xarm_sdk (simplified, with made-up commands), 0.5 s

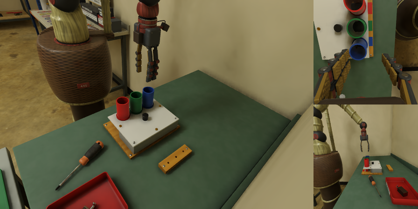R 460 241 225, 0 0 -100, -96 -29 0, 68. Base. Camera 1033 9 581, -68 36 -64, 40 91 9
arm.set_servo_cartesian([459.9, 240.7, 225.3, 179.9, -0.1, -73.0])
arm.set_gripper_position(436)
base.move(0.0, 0.0, 0.0)

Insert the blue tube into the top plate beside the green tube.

arm.set_servo_cartesian([419.7, 217.5, 245.7, 179.4, -0.1, -73.0])
base.move(-0.1, -0.1, 0.0)
